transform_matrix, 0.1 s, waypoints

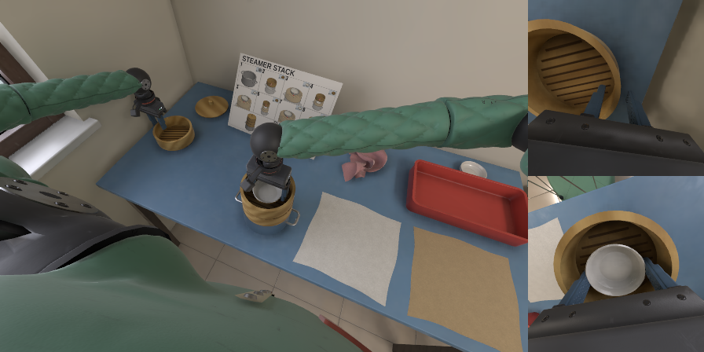R 460 178 154, 0 -1 -100, 0 100 -1, 89. L 621 764 48, 0 0 -100, 1 100 0, 38. Base. Head 25 55. Camera 128 39 753, 51 24 -82, 42 -91 0
right matrix: -1.000 0.005 0.001 0.460 0.005 1.000 -0.005 0.178 -0.001 -0.005 -1.000 0.154; gripper: 0.089
left matrix: -1.000 0.013 0.002 0.621 0.013 1.000 -0.004 0.764 -0.002 -0.004 -1.000 0.048; gripper: 0.038
base: 0.000 0.000 0.000
head: 0.435 0.959

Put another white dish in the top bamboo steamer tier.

right matrix: -1.000 0.000 0.000 0.461 0.000 1.000 0.001 0.178 0.000 0.001 -1.000 0.149; gripper: 0.087
left matrix: -1.000 0.005 -0.001 0.621 0.005 1.000 0.000 0.764 0.001 0.000 -1.000 0.036
head: 0.421 0.959
